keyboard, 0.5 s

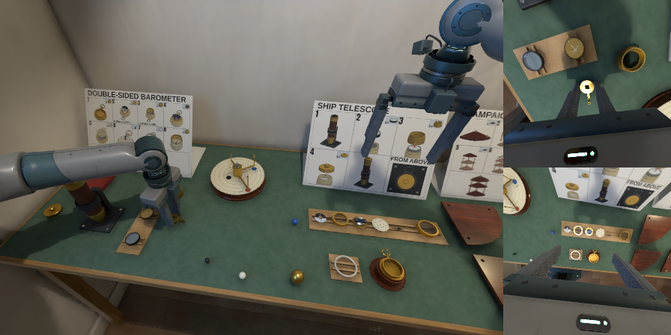R 325 323 402, 0 100 0, 99 0 -17, 128. L -247 614 440, 0 100 0, 27 0 96, 34. Base. Head 10 42. Camera 628, 0 67 74, 100 0 0

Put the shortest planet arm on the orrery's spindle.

L> a1 r27 x34
